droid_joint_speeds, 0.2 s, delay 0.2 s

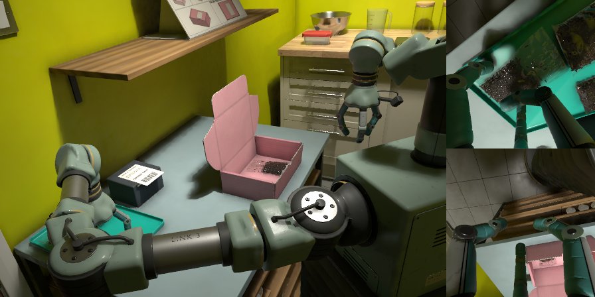R joints 104 35 -73 118 -117 133 129, 384 -139 943, 0 1 -100, 1 100 1, 47, tips 0 -32 146, 27 16 146, -27 16 146. L joints 111 88 -103 92 -130 121 5, 363 591 819, 0 -1 -100, 74 67 0, 68, tips 0 -21 113, 48 -26 147, -44 -24 148. Torso joints 183. Base. Camera -357 476 1413, 85 -24 -48, -32 -94 -8

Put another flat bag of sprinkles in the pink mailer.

[0.00, 0.01, 0.00, 0.01, 0.00, 0.00, 0.00, 0.67, 0.000, 0.000, 0.000, 0.000, 0.000, 0.000, 0.000, 0.000, 0.000, 0.01, 0.00, 0.01, 0.00, -0.02, 0.03, -0.02, 0.63, 0.000, 0.000, 0.000, 0.000, 0.000, 0.000, 0.000, 0.000, 0.000, 0.000, 0.000, 0.000, 0.00]
